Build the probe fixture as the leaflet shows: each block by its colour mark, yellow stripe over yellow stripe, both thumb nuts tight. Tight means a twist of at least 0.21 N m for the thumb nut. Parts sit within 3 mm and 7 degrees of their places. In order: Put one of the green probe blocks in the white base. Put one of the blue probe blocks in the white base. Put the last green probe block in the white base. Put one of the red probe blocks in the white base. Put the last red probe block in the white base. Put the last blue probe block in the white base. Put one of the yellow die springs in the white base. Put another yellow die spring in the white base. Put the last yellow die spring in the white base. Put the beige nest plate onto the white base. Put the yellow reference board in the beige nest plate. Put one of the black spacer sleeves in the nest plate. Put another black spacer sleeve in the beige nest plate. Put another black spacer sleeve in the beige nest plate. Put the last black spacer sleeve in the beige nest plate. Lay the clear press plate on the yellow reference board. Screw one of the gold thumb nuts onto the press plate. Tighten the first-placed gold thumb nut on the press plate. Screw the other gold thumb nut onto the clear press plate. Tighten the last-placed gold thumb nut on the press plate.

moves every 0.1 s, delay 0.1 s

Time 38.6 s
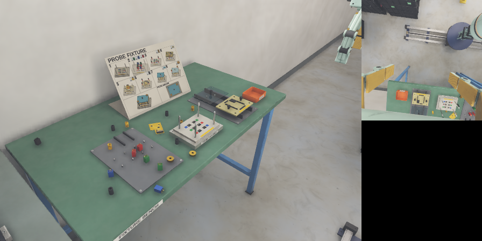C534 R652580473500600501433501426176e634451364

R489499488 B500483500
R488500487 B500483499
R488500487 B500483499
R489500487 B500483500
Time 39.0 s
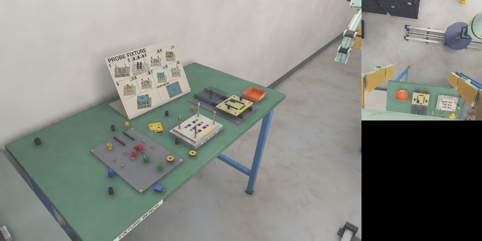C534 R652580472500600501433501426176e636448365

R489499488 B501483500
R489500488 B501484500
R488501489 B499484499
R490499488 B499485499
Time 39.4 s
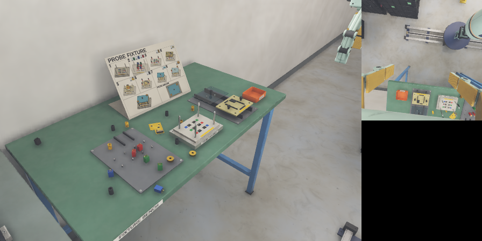C534 R652580473500600501433501426176e639445366

R490499489 B501485500
R489500490 B501486500
R491500490 B500486500
R492500490 B500487499
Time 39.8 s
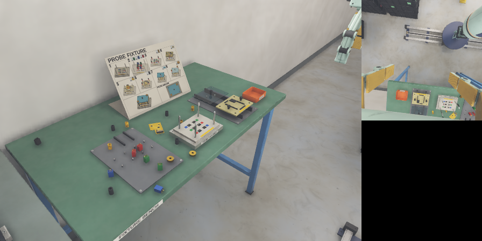C534 R652580473500600500433501426176e641443366

R491500491 B500488500
R492500491 B500489500
R493499492 B500489500
R493500494 B500490500
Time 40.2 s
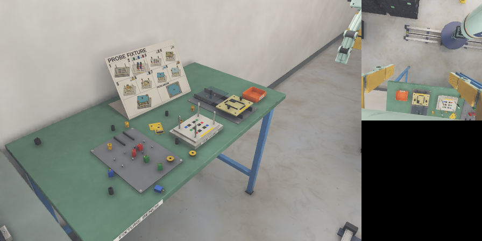C534 R653580472500600500433501426176e643442367

R494500494 B500491500
R495500494 B500493499
R496500495 B500494499
R497500496 B500495500
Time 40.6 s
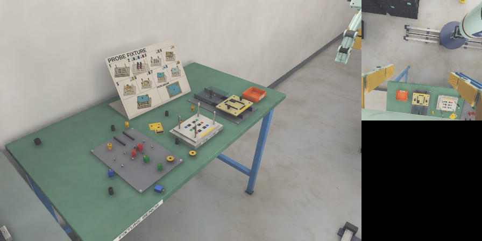C534 R653580472500600500433500426176e645441368

R497500497 B500496500
R498500498 B500497500
hold
R500500500
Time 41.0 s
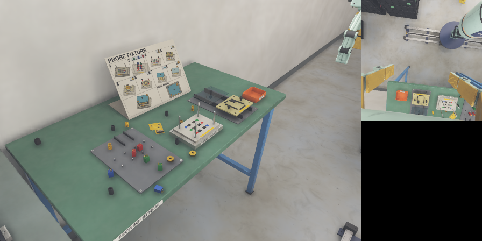C534 R653580472500600500433500426176e646440368

hold
hold
R498501500500500500460
R489504498500500500460
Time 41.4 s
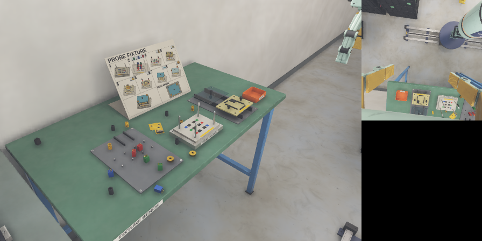C534 R653580472500600500433500426176e646440368

R478509495500500500460
R466514493500500500460
R458517491500500500460
R453519490500500500460
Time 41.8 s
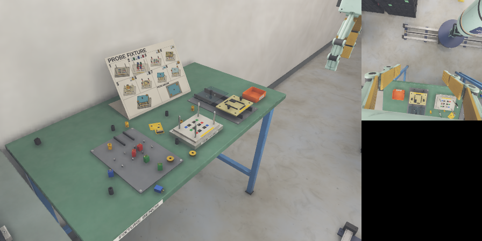C534 R642584470500600500432500426136e643440368

R451519490500500501460
R450520490500500501460
R450520490500500502460
R450520490500499502460
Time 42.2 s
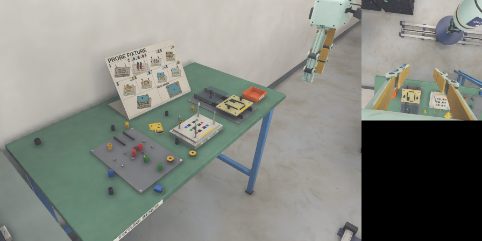C534 R621593465502600500432501426078e634441369

R451519489500499502460
R450520490500500502473
R451520490
R451520490
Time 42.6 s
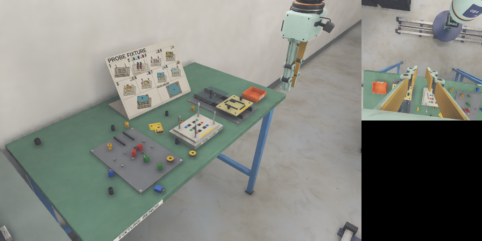C534 R599602461502600500432502426030e624443372

R450519489
R450520490500500503500
R450520490
R451520490
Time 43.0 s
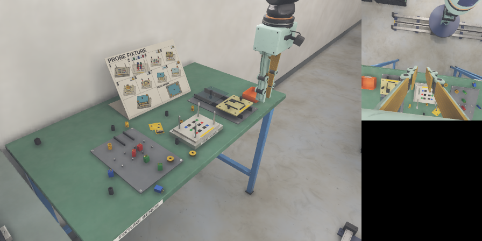C534 R578610456502600500432502426030e613446375

R451520490
R451520491
R450520490
R450520490
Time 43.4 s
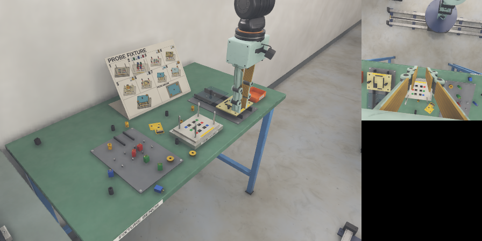C534 R559618452502600500432502426030e600451379

R450520490
R451520491
R451520490
R450520490
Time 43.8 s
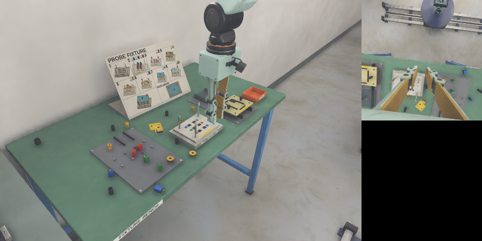C534 R535628447502600500432501426030e586458382

R450520490
R450520491
R450520490
R450520490
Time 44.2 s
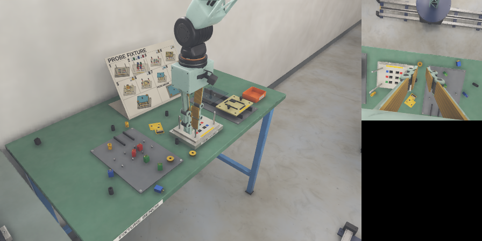C534 R516636443502600500432501426030e571466383

R450520491
R450520491
R451520490
R454519491
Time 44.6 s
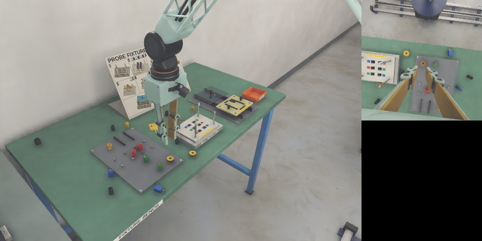C534 R492646437502600500432501426030e556476384

R458518492
R466517494
R475516496
R486514498
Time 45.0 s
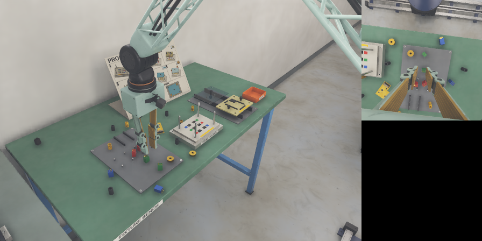C534 R475653434502600500432501426030e543486383

R495512500
R499506501
hold
hold
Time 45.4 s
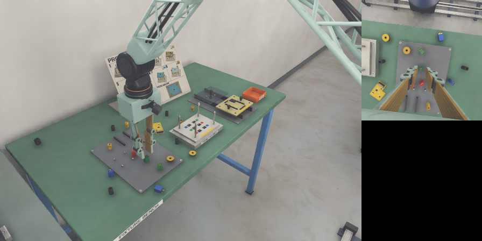C534 R473657433501600500432500426030e540490384

hold
hold
R502507501
R504514501500499500500
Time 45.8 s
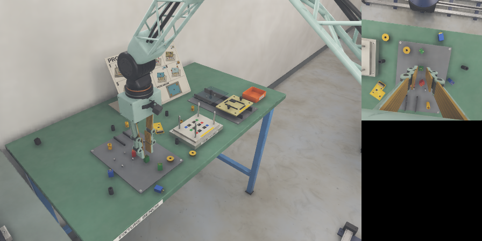C534 R473657433500600500432500426030e540489384

R503516501
R501511500500499500477
R500505500
R500502500
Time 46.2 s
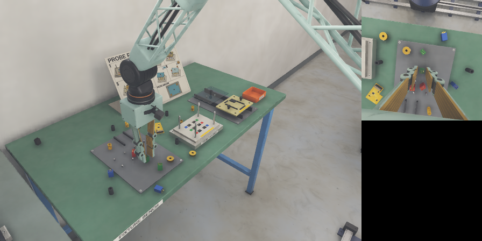C534 R474663434500600500433500425029e539492386

hold
hold
hold
hold
R501490501
